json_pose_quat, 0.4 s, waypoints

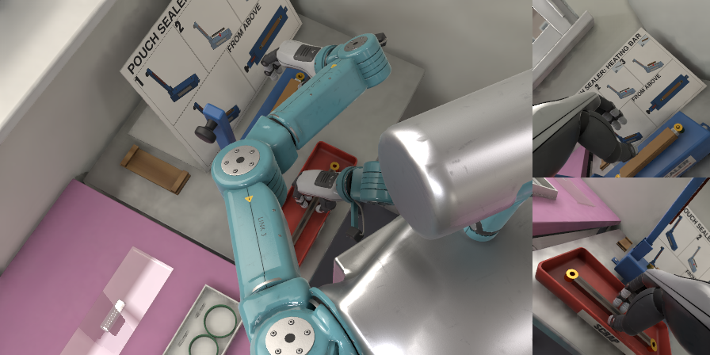R 353 -14 21, 4 1 -100, 89 46 4, 15, tips 15 30 125, 22 60 125, 4 61 125. L 532 -77 183, 16 8 -98, -87 -45 -18, 38, tips 15 -20 125, 21 -73 125, 4 -73 125. Base. Camera -54 350 1294, 36 -23 -91, -55 -84 -1
{"right": {"position": [0.353, -0.014, 0.021], "rotation": [0.015, 0.520, 0.854, 0.015], "gripper": 0.015, "thumb": [0.015, 0.030, 0.125], "index": [0.022, 0.060, 0.125], "middle": [0.004, 0.061, 0.125]}, "left": {"position": [0.532, -0.077, 0.183], "rotation": [0.079, -0.850, 0.518, -0.049], "gripper": 0.038, "thumb": [0.015, -0.020, 0.125], "index": [0.021, -0.073, 0.125], "middle": [0.004, -0.073, 0.125]}, "base": [0.000, 0.000, 0.000]}

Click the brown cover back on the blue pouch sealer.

{"right": {"position": [0.354, -0.014, 0.035], "gripper": 0.020, "thumb": [0.015, 0.029, 0.125], "index": [0.022, 0.064, 0.125], "middle": [0.004, 0.064, 0.125]}}
